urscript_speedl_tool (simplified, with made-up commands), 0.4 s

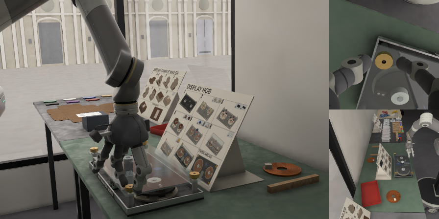R -101 356 900, 0 100 0, -63 0 78, 36, tips 0 -31 176, 30 122 159, 0 28 178, -30 122 159. Base. Camera 1292, -1 19 98, 100 4 0

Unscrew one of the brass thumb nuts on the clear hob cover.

speedl(in_tool([-0.001, 0.000, 0.002, 0.00, 0.00, 0.00]), a=5)
rq_move(207)
set_thumb([0.000, 0.010, 0.000])
set_index([0.000, -0.003, 0.002])
set_middle([0.000, -0.009, -0.001])
set_ring([0.000, -0.003, 0.002])
set_base([0.000, 0.000, 0.000])
